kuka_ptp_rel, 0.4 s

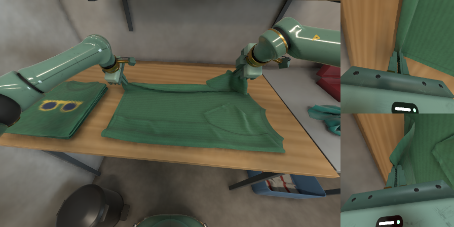R joints 124 51 -105 98 -131 76 -54, 684 -292 140, 59 -5 -81, -80 7 -59, 3. L joints 97 36 -74 80 92 -92 -25, 715 227 74, 43 -4 -90, -90 8 -44, 5. Torso joints 169. Base. Head 0 50. Camera 225 0 415, 64 0 -77, 0 -100 0

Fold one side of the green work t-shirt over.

R: PTP_REL {A1 0.37, A2 1.10, A3 -0.21, A4 2.40, A5 -0.82, A6 0.62, A7 1.08}
R: GRIP(4.4)
L: PTP_REL {A1 -0.11, A2 0.78, A3 -0.08, A4 1.63, A5 -0.13, A6 -0.14, A7 0.91}
L: GRIP(3.9)
